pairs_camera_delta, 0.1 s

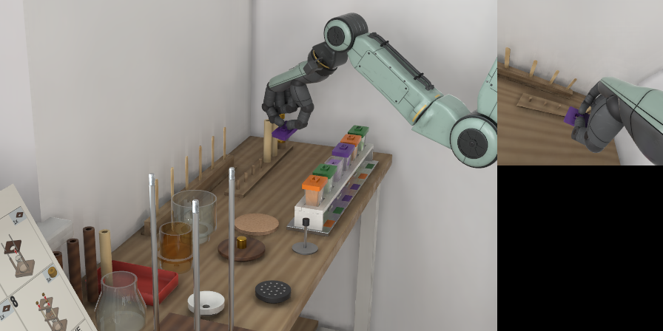R 81 -81 1801, -3 93 37, -75 -27 60, 0, tips 22 42 129, 24 69 130, 8 54 78, -14 51 69. Base. Camera 681, 1 -94 -35

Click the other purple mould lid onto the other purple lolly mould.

position x=+8 y=-8 z=-15 rotation rx=-0.1 ry=-0.8 rz=-0.8 grip=-1 thumb thumb_x=+1 thumb_y=+3 thumb_z=-1 index index_x=+1 index_y=-3 index_z=-1 middle middle_x=+0 middle_y=+0 middle_z=+0 ring ring_x=+0 ring_y=+0 ring_z=+0 | base forward=+0 left=+0 turn_left=+0.0
